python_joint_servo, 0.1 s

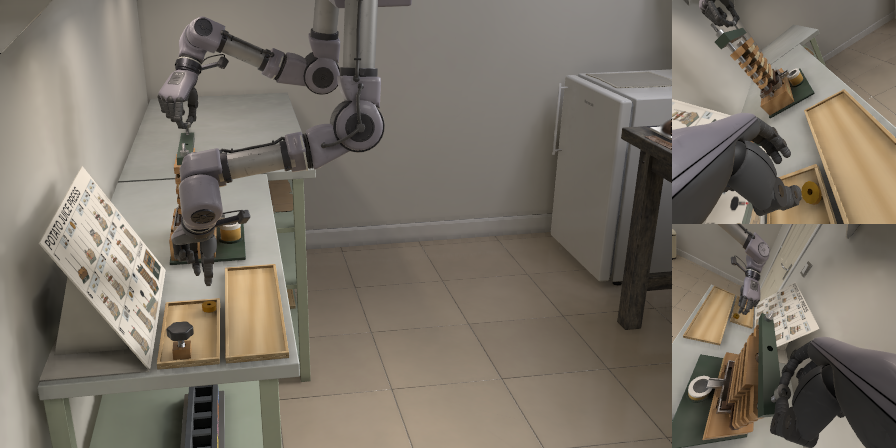R joints -1 6 118 38 -94 -50, 407 -201 277, 0 0 -100, 48 88 0, 6, tips 16 30 108, 22 58 109, 5 45 63, -12 43 55, -28 40 51. L joints -3 9 85 47 -75 -84, 359 233 85, 0 0 -100, -26 97 0, 39, tips 15 -20 124, 23 -74 125, 5 -74 125, -11 -40 66, -27 -38 60. Torso joints 710. Base. Camera 252 1664 757, -11 -92 -37, -99 12 -2
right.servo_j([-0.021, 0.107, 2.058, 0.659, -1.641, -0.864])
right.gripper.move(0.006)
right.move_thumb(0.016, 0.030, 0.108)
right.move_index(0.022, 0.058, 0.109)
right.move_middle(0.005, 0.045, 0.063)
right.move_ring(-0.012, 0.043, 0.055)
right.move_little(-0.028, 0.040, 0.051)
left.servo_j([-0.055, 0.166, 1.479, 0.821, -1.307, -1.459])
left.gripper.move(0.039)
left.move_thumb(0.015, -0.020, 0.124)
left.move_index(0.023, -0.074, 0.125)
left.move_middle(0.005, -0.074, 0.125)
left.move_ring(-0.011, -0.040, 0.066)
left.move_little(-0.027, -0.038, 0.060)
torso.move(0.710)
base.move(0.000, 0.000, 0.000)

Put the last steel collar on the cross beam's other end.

right.servo_j([-0.026, 0.104, 2.043, 0.655, -1.626, -0.877])
right.gripper.move(0.000)
right.move_thumb(0.018, 0.040, 0.105)
right.move_index(0.021, 0.049, 0.104)
left.move_index(0.023, -0.073, 0.125)
left.move_little(-0.027, -0.038, 0.059)
